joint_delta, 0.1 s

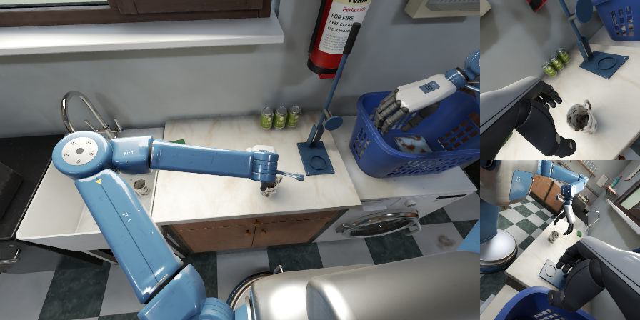R joints 72 64 -37 94 118 -106 -50, 609 -432 1211, 0 0 -100, -1 100 0, 58, tips 21 27 177, 30 106 178, 6 107 178, -18 107 173, -39 110 155. L joints 108 39 -102 137 62 -78 90, 555 45 1043, 0 1 -100, -97 22 1, 98, tips 21 -7 177, 30 -126 178, 6 -126 178, -18 -127 173, -39 -127 155. Torso joints 351. Camera 122 185 1791, 56 -5 -82, -9 -100 0

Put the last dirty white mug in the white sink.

R500500500500501500500500t500500500i500499500m500500500r500500500l500500500 L487458495491481496535501t500499500i500500500m500501500r500501500l500498500
